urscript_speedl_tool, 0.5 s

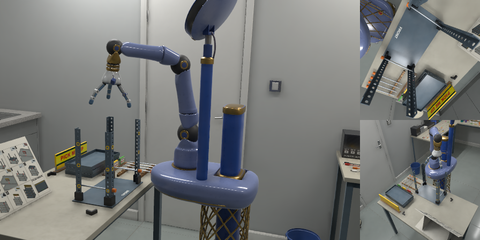R -313 280 1723, -11 99 4, -95 -11 28, 142, tips 0 -97 137, 83 47 138, -84 48 137. Base. Camera 738, 1 20 98, 100 -3 0

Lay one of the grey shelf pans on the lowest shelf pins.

speedl(in_tool([-0.102, 0.157, 0.069, 0.13, 0.00, 0.06]), a=5)
rq_move(0)
set_thumb([0.000, 0.000, 0.000])
set_index([0.000, 0.000, 0.000])
set_middle([0.000, 0.000, 0.000])
set_base([0.000, 0.000, 0.000])
